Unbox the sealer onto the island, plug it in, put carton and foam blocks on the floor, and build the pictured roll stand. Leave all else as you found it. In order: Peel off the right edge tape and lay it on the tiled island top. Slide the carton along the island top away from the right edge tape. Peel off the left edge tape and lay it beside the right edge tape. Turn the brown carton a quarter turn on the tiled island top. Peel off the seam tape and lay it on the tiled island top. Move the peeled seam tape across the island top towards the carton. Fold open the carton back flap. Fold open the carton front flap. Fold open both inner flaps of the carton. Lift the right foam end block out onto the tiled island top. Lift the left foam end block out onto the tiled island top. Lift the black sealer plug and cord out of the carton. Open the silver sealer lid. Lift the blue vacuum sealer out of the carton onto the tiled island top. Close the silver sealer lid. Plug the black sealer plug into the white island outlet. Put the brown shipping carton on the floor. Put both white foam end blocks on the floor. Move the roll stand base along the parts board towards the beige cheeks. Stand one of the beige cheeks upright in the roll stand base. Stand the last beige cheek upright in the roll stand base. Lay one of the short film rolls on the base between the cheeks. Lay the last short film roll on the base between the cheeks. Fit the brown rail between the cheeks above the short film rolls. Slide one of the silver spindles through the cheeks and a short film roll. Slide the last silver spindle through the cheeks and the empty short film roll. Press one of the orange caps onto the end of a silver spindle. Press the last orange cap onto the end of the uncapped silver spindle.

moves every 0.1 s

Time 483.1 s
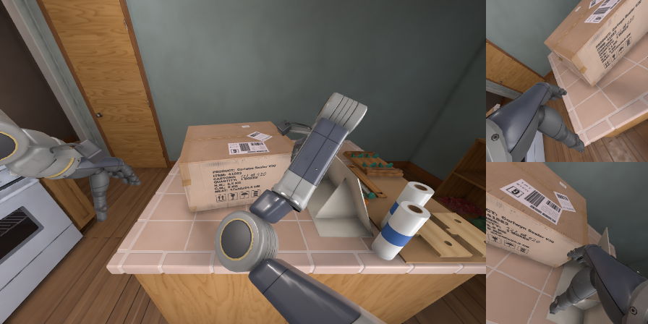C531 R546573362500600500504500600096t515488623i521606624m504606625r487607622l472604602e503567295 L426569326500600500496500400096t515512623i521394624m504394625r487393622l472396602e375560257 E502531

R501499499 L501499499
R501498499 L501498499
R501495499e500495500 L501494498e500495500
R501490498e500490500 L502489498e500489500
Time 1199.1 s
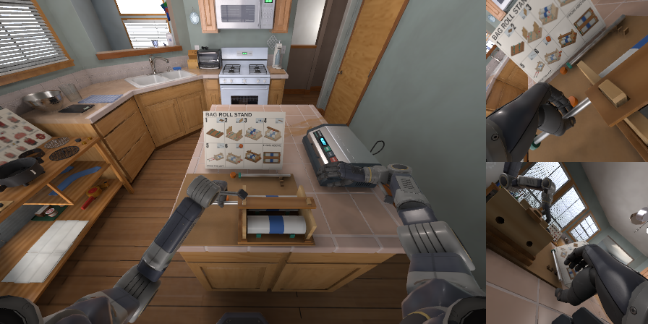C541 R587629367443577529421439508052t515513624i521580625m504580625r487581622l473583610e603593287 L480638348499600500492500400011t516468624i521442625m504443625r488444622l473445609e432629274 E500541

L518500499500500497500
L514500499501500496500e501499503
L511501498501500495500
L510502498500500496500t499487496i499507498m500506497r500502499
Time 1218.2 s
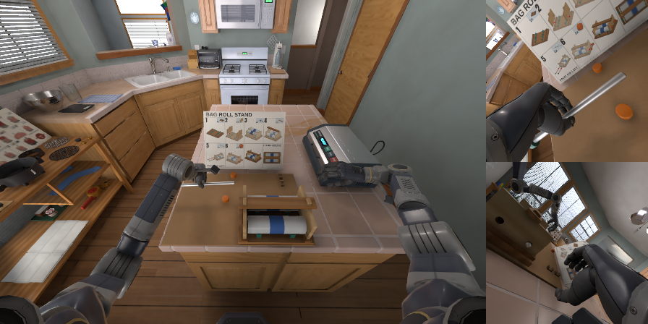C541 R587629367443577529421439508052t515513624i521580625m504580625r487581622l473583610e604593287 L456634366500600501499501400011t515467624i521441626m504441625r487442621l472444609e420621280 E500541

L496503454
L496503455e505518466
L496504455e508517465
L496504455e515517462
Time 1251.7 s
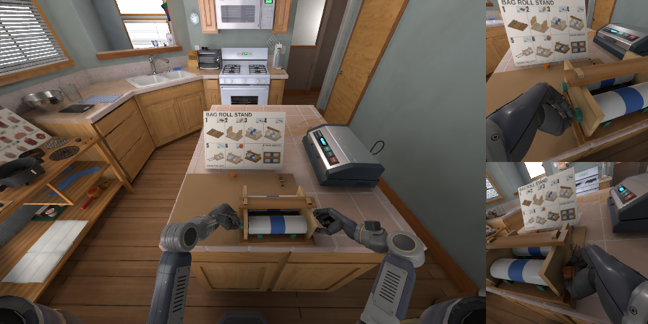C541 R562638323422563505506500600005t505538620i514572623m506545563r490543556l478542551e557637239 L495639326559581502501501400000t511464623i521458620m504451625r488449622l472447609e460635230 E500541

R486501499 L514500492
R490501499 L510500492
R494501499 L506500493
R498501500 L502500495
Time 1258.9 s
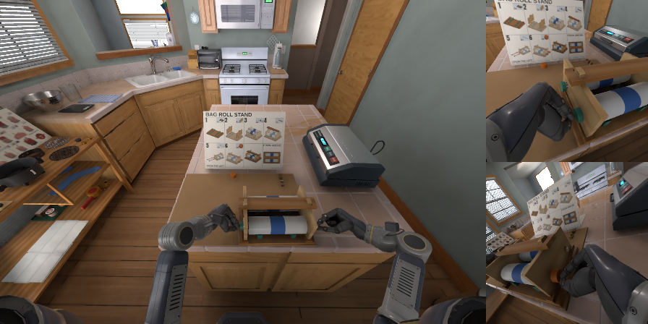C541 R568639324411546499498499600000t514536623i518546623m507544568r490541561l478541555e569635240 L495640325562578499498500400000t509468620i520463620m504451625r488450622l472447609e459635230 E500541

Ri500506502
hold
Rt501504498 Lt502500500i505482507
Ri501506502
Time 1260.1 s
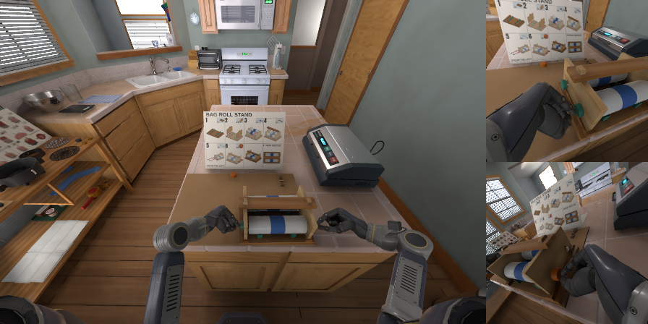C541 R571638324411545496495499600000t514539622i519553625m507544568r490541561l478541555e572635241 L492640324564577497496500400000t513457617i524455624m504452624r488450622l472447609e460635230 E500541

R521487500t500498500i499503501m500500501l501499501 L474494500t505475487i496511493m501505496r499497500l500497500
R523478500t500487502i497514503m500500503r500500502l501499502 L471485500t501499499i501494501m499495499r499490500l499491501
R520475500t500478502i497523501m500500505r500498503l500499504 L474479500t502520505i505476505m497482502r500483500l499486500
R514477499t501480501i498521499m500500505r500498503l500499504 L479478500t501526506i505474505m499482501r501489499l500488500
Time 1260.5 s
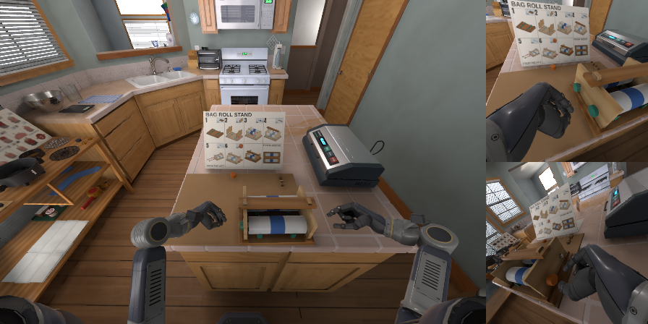C541 R580630324411545496495499600019t514523624i516570627m507544572r490540563l479539558e581631243 L481633325564577497496500400010t512464620i522440626m505438626r487436622l472436610e454636234 E500541

R507484499m500500502r500500502l500500502 L488484499t500521505i502481502m499488500r500491500l500492500
Ri499504499m500500501r500500502l500500501 Lt501509502i500494500r500495500l501494500
Rt500499500r500501501 L499499499t502502501i499499499
Rr500501501 Lt502499501i499501499
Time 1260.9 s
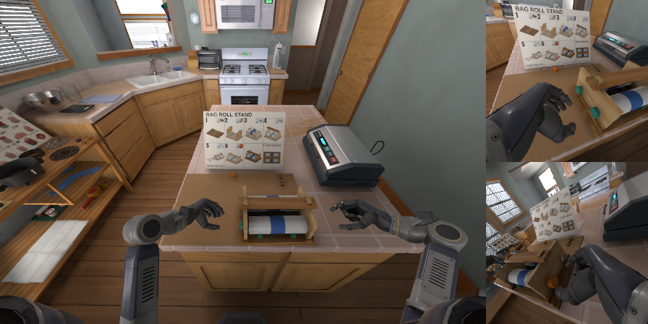C541 R581627324411545496495499600030t515515624i515578625m507544574r490540565l478539559e584630243 L479630325564577497496500400034t513479623i523429627m504431625r488430622l473428610e449637237 E500541

Rt500501500i500499500 Li499501499
hold
R499499499
R493493503501499497500t500501501i500499500 L491496500t501499501
R485485509503498493500 L479492502500499500500i499501500
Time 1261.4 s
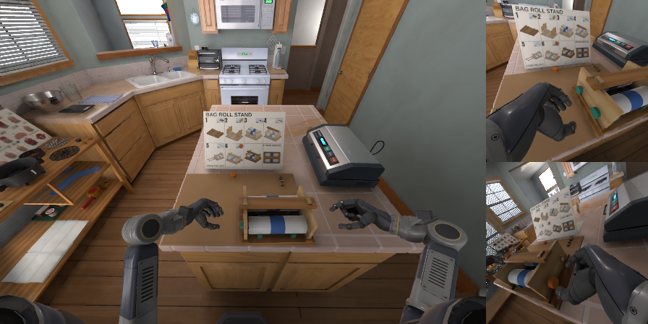C541 R581627325411545496495499600029t515516624i515577626m507544574r490540566l478539560e584630244 L478630325564577497496499400032t514477624i522430626m504431625r488430622l473428610e448637238 E500541

R475477516505497488500t500501500e511494507 L466487505500499501500t501498501
R466470522506496484500 L457483507500499502500t501499500i499501499
R462468525507495482500 L451481507e455493519
R460469526508495482500 L450481507500499501500e455490516
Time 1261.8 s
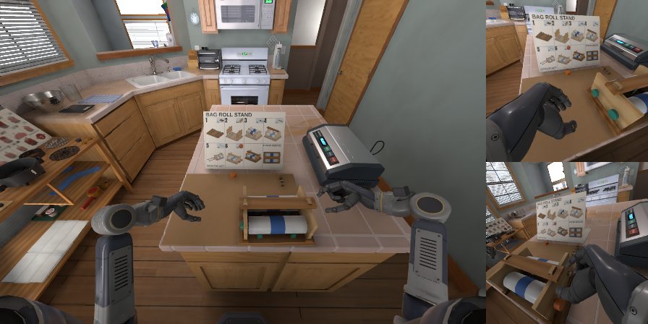C541 R570616333422563495488493599028t515517624i515576626m507544574r490540566l478539560e591626250 L463624328563578498498500400030t515476624i521431625m504431625r488430622l473428610e432636246 E500541

R459472527508495481500 L450481507500498502500e458488515
R458475527508495480500 L452481507e461485514
R457479528509495480500 L452481507500499502500e463483513
R455483529509495480500 L452481507e466482512
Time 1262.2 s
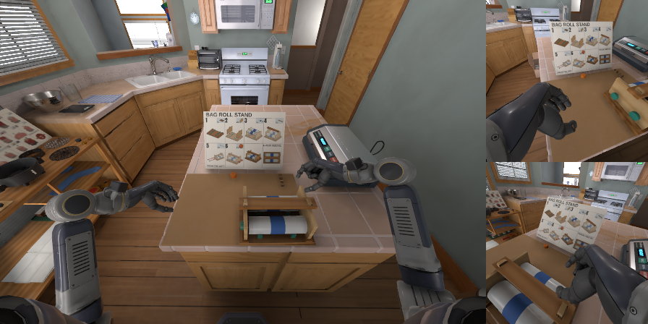C541 R550605348449586499475486596028t515517624i515576626m507544574r490540566l478539560e600615266 L438615332560580499500499400030t515476624i521431625m504431625r488430622l473428610e415629252 E500541

R454489529509494479500 L459483506501499501500e472483509
R454494530510494478500 L468487505501499501500
R455499530510495478500 L481493502500499501500
R455504529509495479500 L493497500
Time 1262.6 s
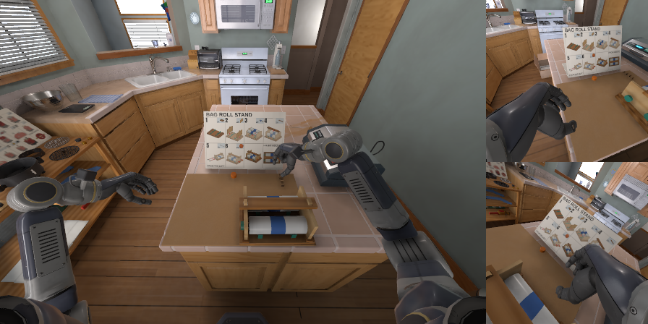C541 R531602362480598508461484591028t515517624i515576626m507544574r490540566l478539560e598601288 L424609334559581501501500400030t515476624i521431625m504431625r488430622l473428610e406623255 E500541

R456509529509494479500
R457514529509494479500e468475537
R458520528509495479500e464478532
R460524527509495480500e459485526
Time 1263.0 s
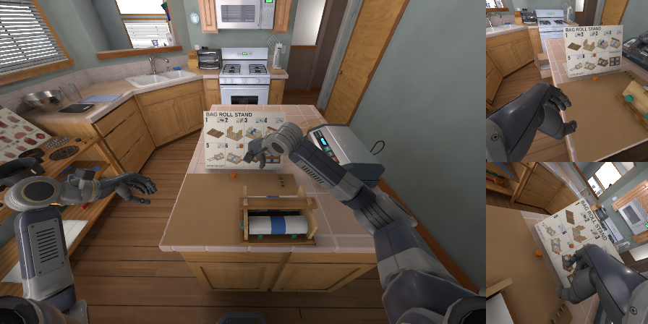C541 R512608375511597521448488584028t515517624i515576626m507544574r490540566l478539560e583589305 L423609334559581501502500400030t515476624i521431625m504431625r488430622l473428610e405623255 E500541

R462527526508495481500e457488521
R463530525508496481500
R465533524508496482500
R467535523507495482500
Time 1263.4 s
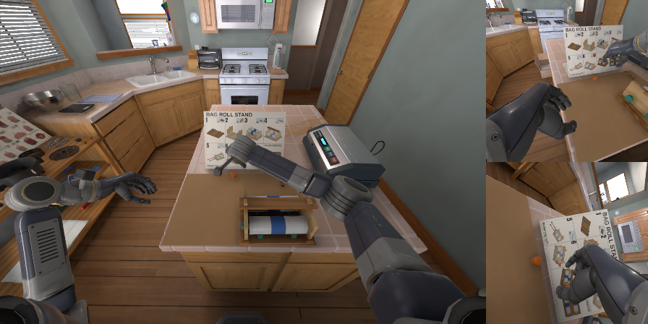C541 R495620388535587534439494579028t515517624i515576626m507544574r490540566l478539560e562585313 L423609334559581501502500400030t515476624i521431625m504431625r488430622l473428610e406623254 E500541

R474532519506496485500
R481526514505497489500
R491517508503499493500
R500508503501500497500
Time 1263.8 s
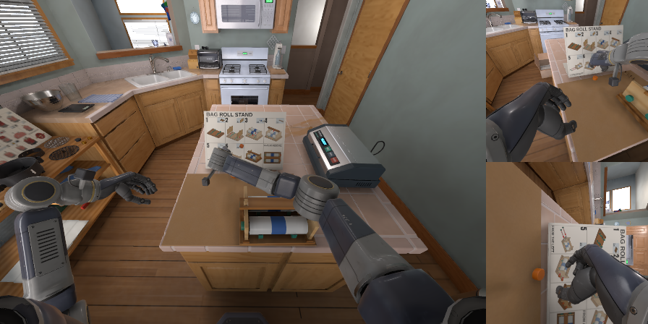C541 R485630395548577542435500576028t515517624i515576626m507544574r490540566l478539560e546585314 L424609334559581501502500400030t515476624i521431625m504431625r488430622l473428610e406623254 E500541

R504502500
hold
hold
hold
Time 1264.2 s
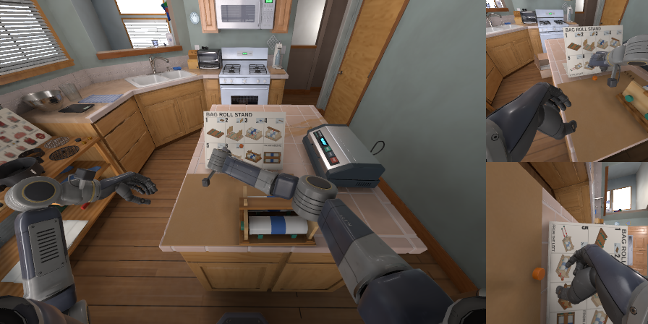C541 R485630395549577542435500576028t515517624i515576626m507544574r490540566l478539560e545585314 L424609334559581501502500400030t515476624i521431625m504431625r488430622l473428610e406623255 E500541

hold
hold
R502500499 L502499498
R503500499 L503499498
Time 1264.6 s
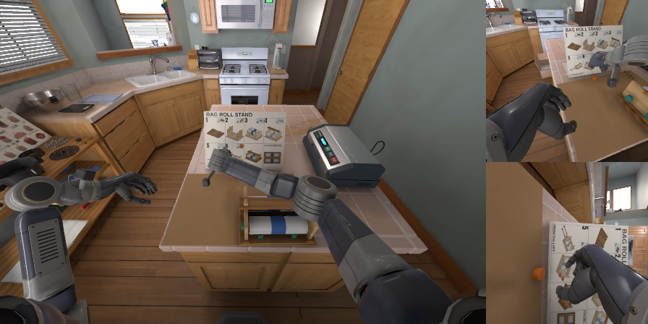C541 R486631395549577542435500576028t515517624i515576626m507544574r490540566l478539560e545585314 L424609334559581501502500400030t515476624i521431625m504431625r488430622l473428610e406623254 E500541

L503499499
hold
hold
R503507499
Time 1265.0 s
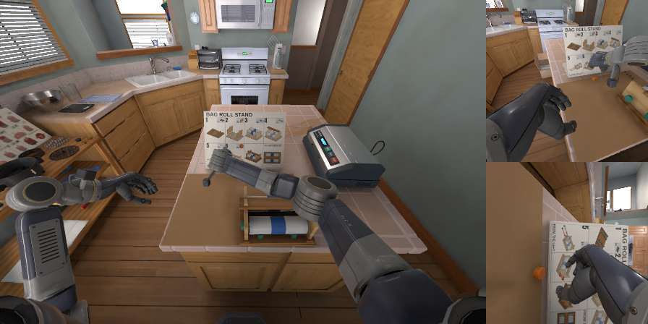C541 R486631395549577542435500576028t515517624i515576626m507544574r490540566l478539560e545585314 L424609334559581501502500400030t515476624i521431625m504431625r488430622l473428610e406623255 E500541

R504515500
R505523500
R505527500e497508497
R504525500
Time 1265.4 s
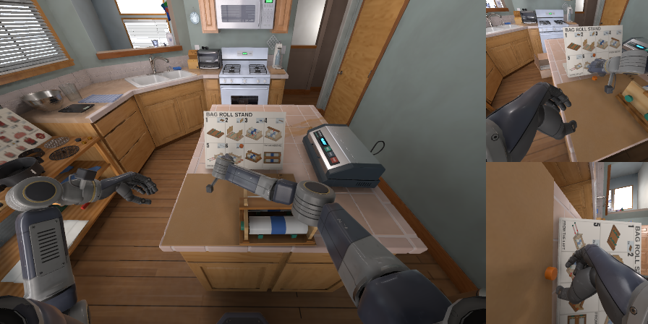C541 R488642396549577542435500576028t515517624i515576626m507544574r490540566l478539560e545588312 L424609334559581501502500400030t515476624i521431625m504431625r488430622l473428610e406623255 E500541

R503520499
R502515499
R502511499
R501506498
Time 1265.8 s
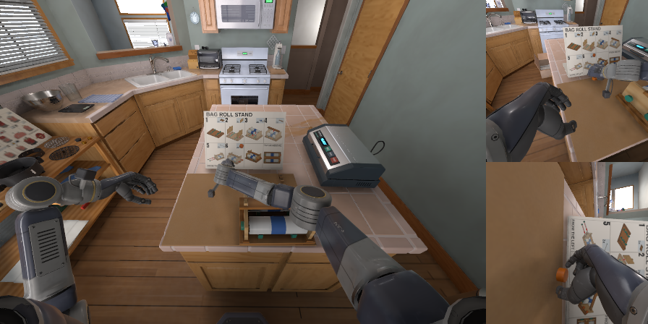C541 R488648396549577542435500576028t515517624i515576626m507544574r490540566l478539560e544591311 L424609334559581501502500400030t515476624i521431625m504431625r488430622l473428610e406623255 E500541

R501502499
hold
Rt500504500i500495500
Rt500512500i500488500
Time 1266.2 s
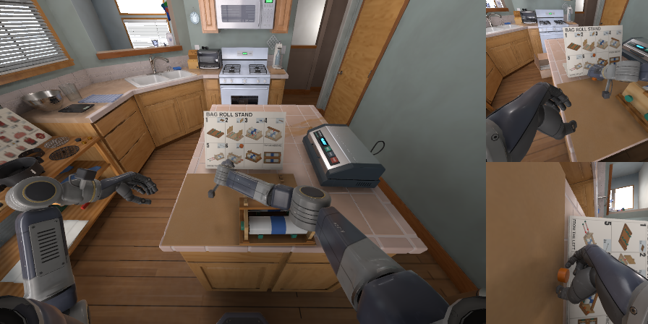C541 R488649396549577542435500576024t515519624i515573626m507544574r490540566l478539560e544592311 L424609334559581501502500400030t515476624i521431625m504431625r488430622l473428610e406623255 E500541

Ri500488500
Rt500511500i501488500
Rt500501500i500496499
Rt501507498i501490497m500500498r500500499l501500499
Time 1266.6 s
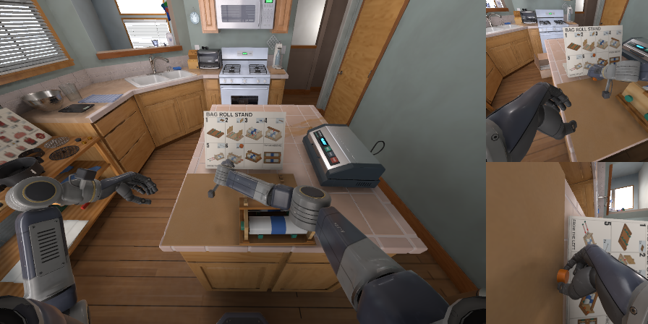C541 R488649396549577542435500576014t515525625i515566626m507544574r490540566l478539560e544592311 L424609334559581501502500400030t515476624i521431625m504431625r488430622l473428610e406623255 E500541

Rt502514495i503485494m500500497r500500497l501500497
Rt502518495i503484495m500500497
Rt502520495i502484495m500500497r500500497l501500497
Rt502519495m500500497r499500497
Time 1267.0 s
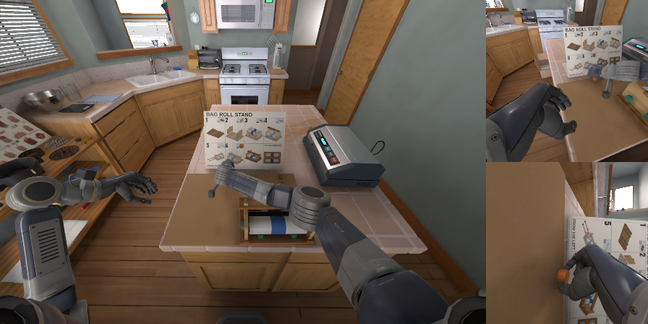C541 R488649396549577542435500576013t515526624i515565625m507544570r491540562l479539556e544592311 L424609334559581501502500400030t515476624i521431625m504431625r488430622l473428610e406623255 E500541

Rt502516496i502486496m500500497l500500498
Rt501510498i501491498m500500497r500500497l500500498
Rt501508498i501492498m500500497l500500498
Rm500500497r500501497l500501498
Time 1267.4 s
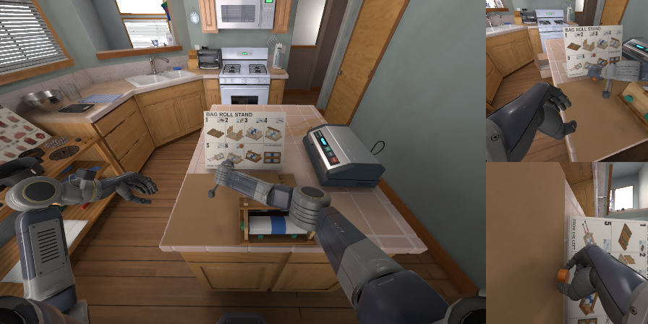C541 R488649396549577542435500576014t515526624i515565625m507544566r490540559l479539553e544592311 L424609334559581501502500400030t515476624i521431625m504431625r488430622l473428610e406623255 E500541

Rm500500497
Rm500501498l500501499
hold
Rr500502499l500501499
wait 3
R501498498
hold
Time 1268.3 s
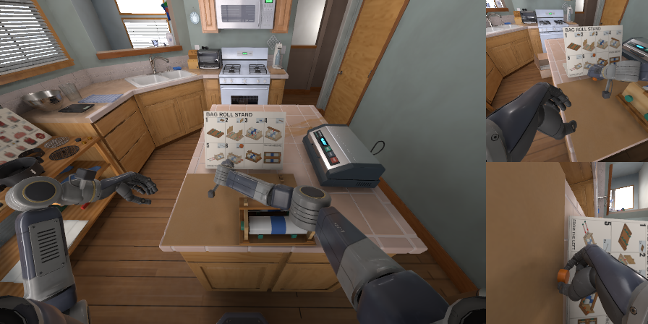C541 R488649396549577542435500576014t515526624i515565625m507545564r490543556l478541551e544592311 L424609334559581501502500400030t515476624i521431625m504431625r488430622l473428610e406623255 E500541

hold
R501499499
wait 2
R501491499 Lt500496500i500504500m500505500r500505500l500505500
R501481499
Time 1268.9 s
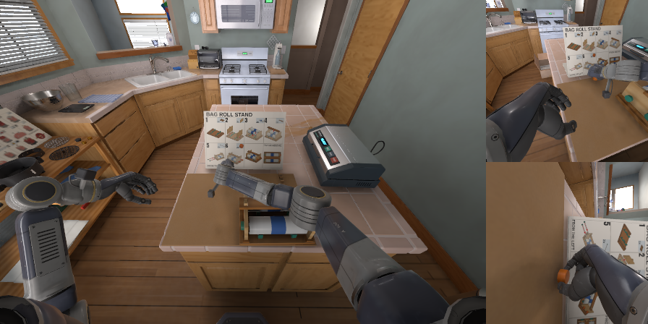C541 R488647396549577542435500576014t515526624i515565625m507545564r490543556l478541551e544591311 L424609334559581501502500400028t515475624i521432625m504432625r488431622l473429610e406623255 E500541

R502469499 Lt500496500i500504500m500505500r500505500l500505500
R502459499 Lt500496500i500504500m500505500r500505500l500506500
R503450498500500501500e510478508 Lt500496500i500504500m500505500r500505500l500506500
R509449496499501502500 Lt500496500i500504500m500505500r500505500l500506500
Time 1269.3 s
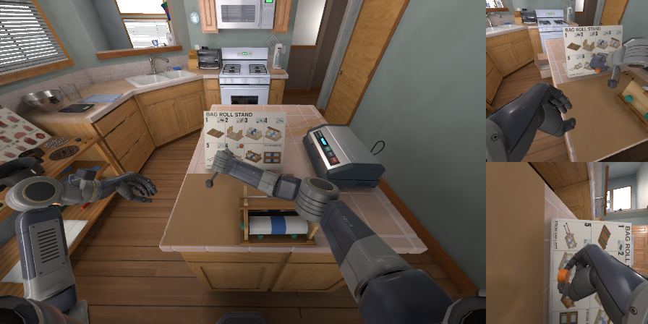C541 R488630396548577542435500576014t515526624i515565625m507545564r490543556l478541551e548585314 L424609334559581501502500400016t515470624i521437625m504439626r488438622l472437610e406623254 E500541

R525458492497502506500t501510498 Lt500496500i500504500m500505500r500505500l500506500
R541471488496504510500t501512497i501490497 Lt500496500i500504500m500505500r500505500l500506500
R552482486495505513500t501513497i502488497m500500499e554507492 Lt500496500i500504500m500506500r500505500l500506500
R555490484494506515500t501515496i502486496e555511485 Lt500496500i500504500m500506500r500505500
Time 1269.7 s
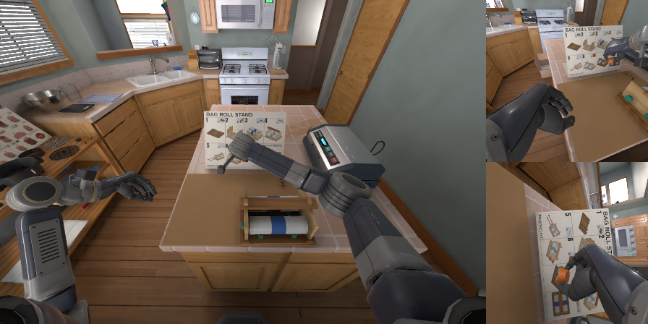C541 R503616391539585536439495579014t515526624i515565625m507545563r490543556l478541551e567583313 L424609334559581501502500400006t516465624i521442625m504445626r488445622l472445610e406623255 E500541

R556493483494506515500t502517496i503485496e553514479 Lt499496500i500504500r500504500
R555495482493506516500t502518495i503483495r499500499e548517474 Lt499496500i500505500r500503500
R555496481493506516500e544519470 Lt500495500i500505500
R555497481493507517500l500501499e539519467 Lt500499500i500501500
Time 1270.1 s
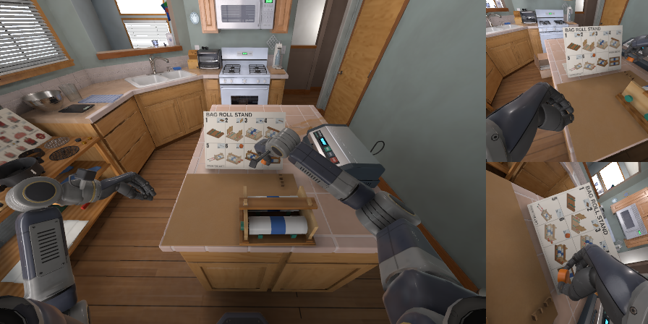C541 R524614384522594526447490584013t515527624i516565625m507545563r490543556l478541551e589591302 L424609334559581501502500400000t515460624i521447626m504449626r488449622l472447610e406624254 E500541

R555499480492507518500e534520464 Lt501494498i500503499m500502499
R554501479492507519500e529520461 L502500499t501488495i500506497m500503498
R553503477492508520500e523521459 L511505501t502483493i499509496m500504497
R552505476492508521500e517522460 L523512503t501492497i499505498m500502499
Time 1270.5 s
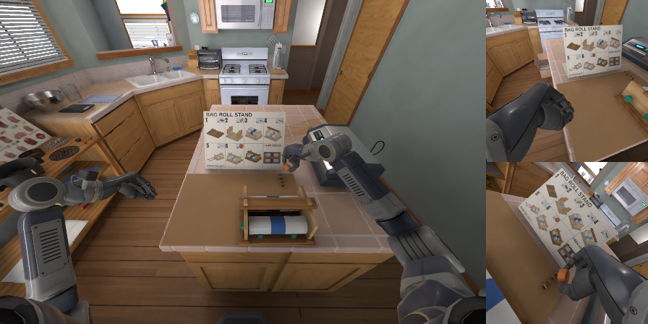C541 R547614375497599514460486590013t515527624i516565625m507545563r489543556l478542551e602600284 L425609334559581501502500400000t515457623i521448625m504451625r488449622l472447610e407624254 E500541

R549508476491508522500e510522462 L534519506500500499500t501499500i500502499m501500500
R545510475491508522500e504521464 L541523508
R540513475491508522500e500520467 L544524508
R535516475491508522500 L544525508
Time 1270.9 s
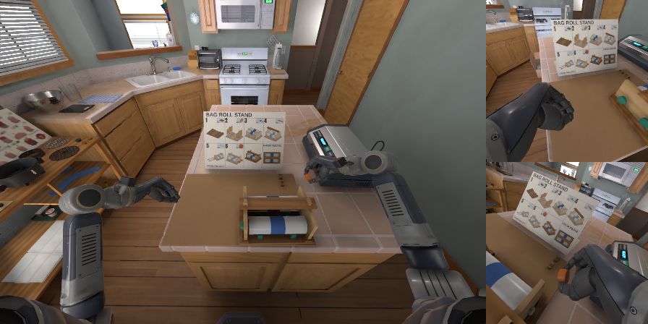C541 R566618364464593504477487596013t515527624i516565625m507545563r489543556l478542551e605610267 L440618338560580500501499400000t515458624i521448625m504450625r488449622l472447610e417630253 E500541

R529519474491508522500 L544525508501500499500
R524521474491508522500t503516496i502485496 L544525508
R516525475491508521500t503518495i502483495 L544525508500500499500
R508527477492507519500t502512497i501488497 L544525508
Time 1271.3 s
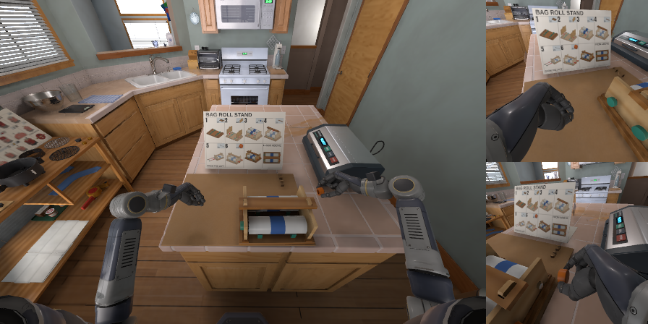C541 R578626353435576499493495600013t515527624i516565626m507545563r489543556l478542551e599620255 L460630342561579501501500400000t515458624i521448625m505450625r488449622l472447610e428634251 E500541

R496525485495504512500t501508498i500492498 L542522507500499499500
R486520493498502505500 L540517506
R483515497l501500501e491507495 L536509503e501500504
R486510499m500500501r500500501 L531503501
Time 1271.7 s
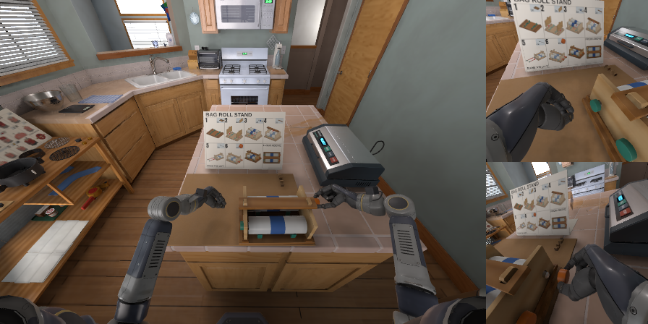C541 R574637347423564499499500600014t515526624i515565626m507545563r489543556l478542551e592626250 L481639345561579500501499400000t515458624i521448625m505450625r488449622l472447610e432635251 E500541

R492505499 L523500500
Rl500499500 L517499499
L509499499
hold
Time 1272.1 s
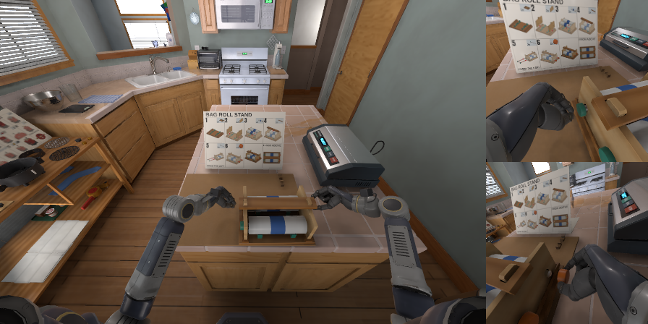C541 R572639347423564499499500600014t515526624i515565626m507545563r490543557l478541551e591626250 L490639345561579501502500400000t515458624i521448625m505450625r488449622l472447610e432635254 E500541

hold
hold
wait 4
R498499499 L498500499
hold
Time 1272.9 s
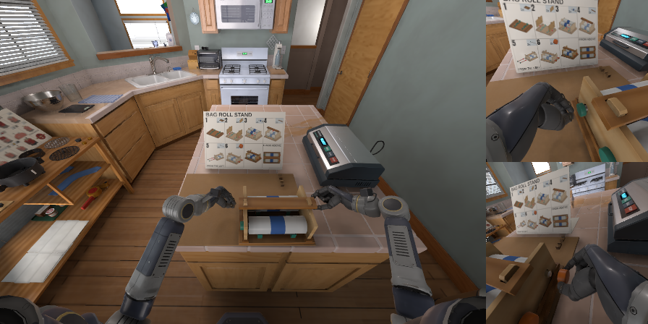C541 R572639347424564499499500600014t515526624i515565626m507545563r490543557l478541551e591626250 L489639345562579501502500400000t515458624i521448625m505450625r488449622l472447610e432635253 E500541

hold
hold
R495500499 L503500498
R490500498 L507500497
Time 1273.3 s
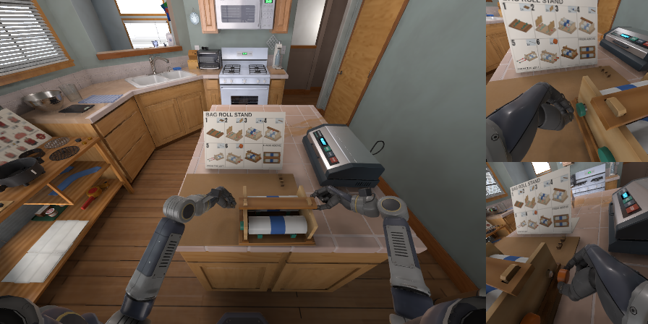C541 R570639347423564499499500600014t515526624i515565626m507545563r490543557l478541551e590627250 L490639345562579501502499400000t515458624i521448625m505450625r488449622l472447610e432635253 E500541

R490499498 L508500497
R492499498 L506499498
R493500499 L504499499
R494499499 L502499499
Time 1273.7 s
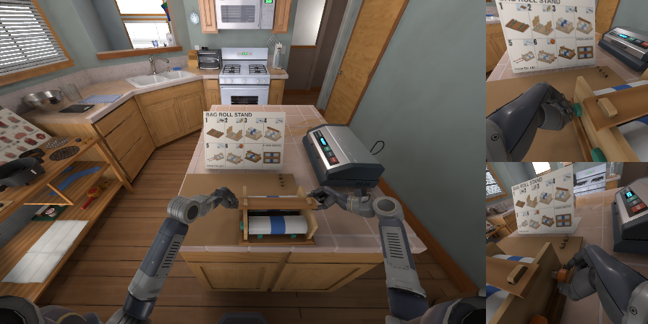C541 R567639347424564499499500600014t515526624i515565626m507545563r490543557l478541551e588628249 L493639345562579501502500400000t515458624i521448625m505450625r488449622l472447610e432635254 E500541

R494499499 L501500499
R494499499
R495499499
R495500498
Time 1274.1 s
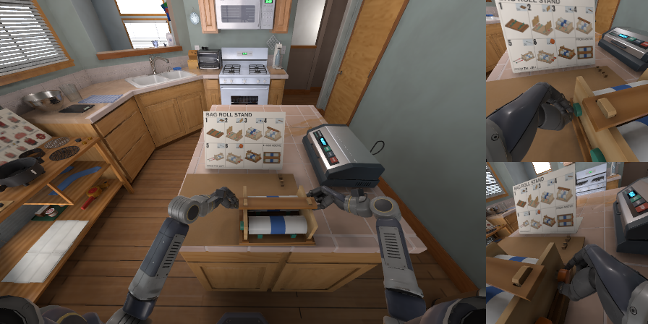C541 R565639347424564499499500600014t515526624i515565626m507545563r490543557l478541551e588628249 L493639345562579501502500400000t515458624i521448625m505450625r488449622l472447610e432635254 E500541

hold
hold
hold
R498499499
R497499499t500506499i501494499
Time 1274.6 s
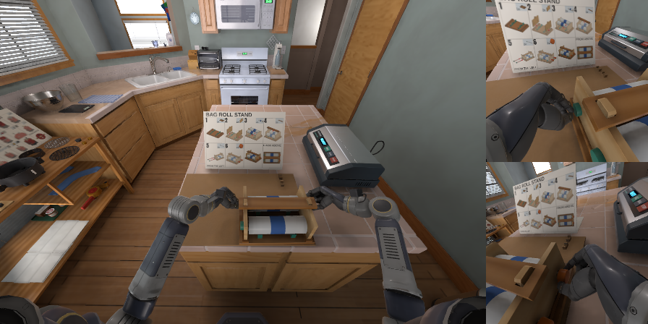C541 R564639347424564499499500600014t516526624i515565626m507545563r490543557l478541551e587628249 L493639345562579501502500400000t515458624i521448625m505450625r488449622l472447610e432635254 E500541

Rt500502500i500498500
R498500498t500499500i500501500
Rt500498500i500502500 L500499499
Rt500497500i500503500
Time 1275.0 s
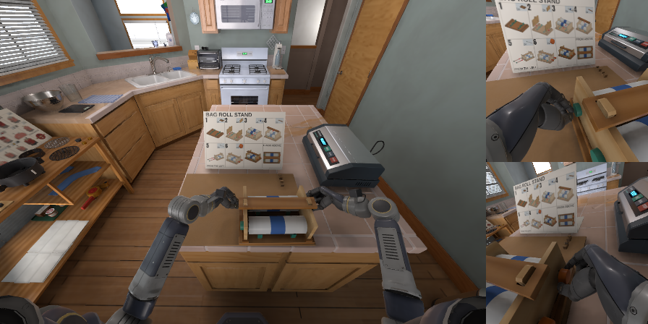C541 R564639347423564499499500600016t515524624i515567626m507545564r490543557l478541551e587629249 L493639345562579501502500400000t515458624i521448625m505450625r488449622l472447610e432635254 E500541

Rt501496500i500504500
Rt500489500i500512499m500499505r500500502l500500501
Rt500492500m500500506r500498506l501498505
Rm499500506l501499504
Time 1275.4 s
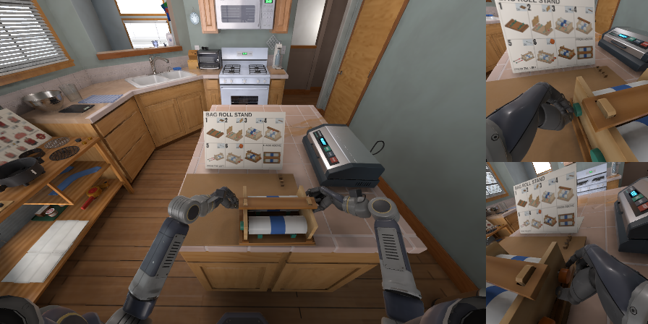C541 R564639347424564499499500600031t515515624i515579625m507544569r490541561l478540554e587629248 L493639345562579501502500400000t515458624i521448625m505450625r488449622l472447610e432635254 E500541

Ri500502500m499500505r500500502
Rm500499504r500500502l501499503
Rm500499503
Rr500500502l501499503
Rm500500501r500500502
hold
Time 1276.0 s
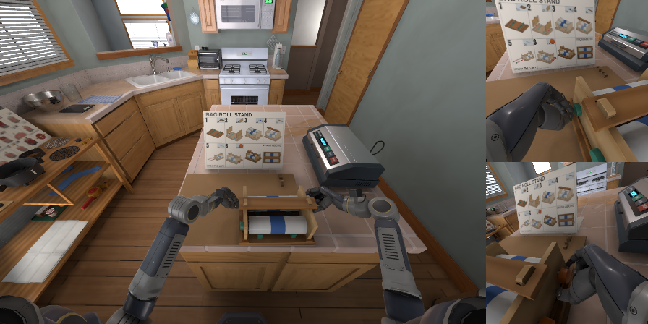C541 R564639347424564499499500600032t515514624i515580625m506543574r490541565l479538559e587629248 L493639345562579501502500400000t515458624i521448625m505450625r488449622l472447610e432635254 E500541

hold
R500499499500500501500r500499501
R506500499500500506500
R513501499500500511500
R516501498500500513500
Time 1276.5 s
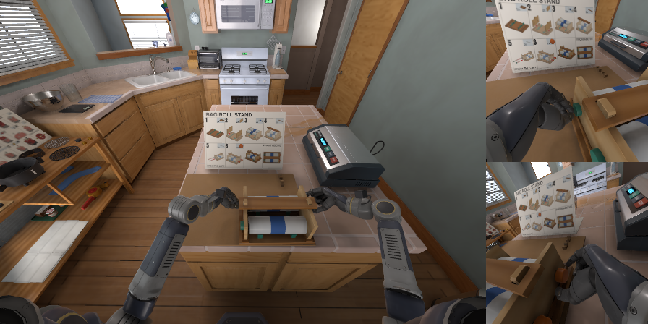C541 R566639347420559499499500600032t515514624i515580625m506543574r490540566l479538559e587628249 L493639345562579501502500400000t515458624i521448625m505450625r488449622l472447610e432635254 E500541

R515501498500500513500t500504500i501496500
R509501496500500508500t500505500i501495500
R502500494t500505500i500495500
Rt500504500i500495500
